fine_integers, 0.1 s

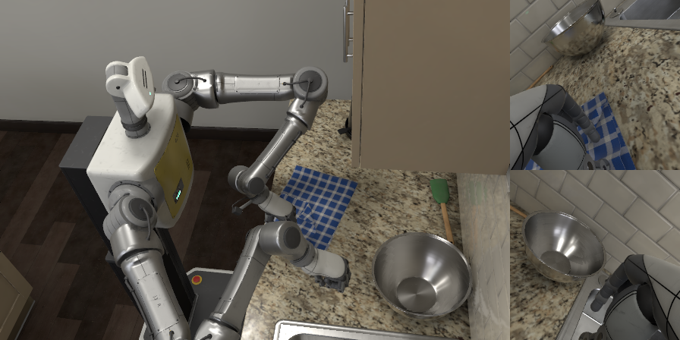R 581 -243 212, 0 0 -100, 100 -1 0, 17, tips 15 27 134, 16 74 135, 7 47 81, -11 43 71. L 403 19 43, 2 1 -100, -99 16 -2, 12, tips 15 -31 133, 17 -71 135, 6 -47 80, -11 -43 71. Camera 660 -923 1409, -21 64 -74, 98 18 -13
58053,-24309,21154,22315,22110,-25,1707,1471,2709,13402,1627,7377,13525,677,4696,8065,-1075,4335,7146,40334,1871,4311,-20199,23837,-102,1231,1538,-3073,13328,1705,-7144,13470,646,-4705,7986,-1060,-4342,7134

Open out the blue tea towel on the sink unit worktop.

58022,-24343,21160,22313,22109,-29,1680,1453,2785,13380,1582,7411,13512,664,4764,8031,-1077,4379,7150,40543,1811,2685,-20203,23862,-154,0,1512,-3625,13194,1704,-6557,13311,642,-4723,7953,-1060,-4346,7096
